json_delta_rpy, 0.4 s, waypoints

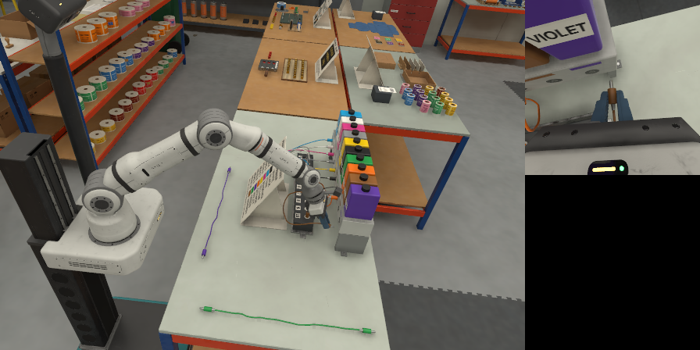R 792 154 124, 44 -8 -89, -17 -98 0, 13. Base. Camera 568 -785 1066, -2 78 -62, 99 8 7

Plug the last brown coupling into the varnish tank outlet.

{"arm": {"position": {"x": 7.0, "y": 70.8, "z": 12.3}, "rotation": {"roll": -0.6, "pitch": -2.7, "yaw": 7.3}, "grip": 0.00}, "base": {"forward": 0.1, "left": 0.0, "turn_left": 0.0}}
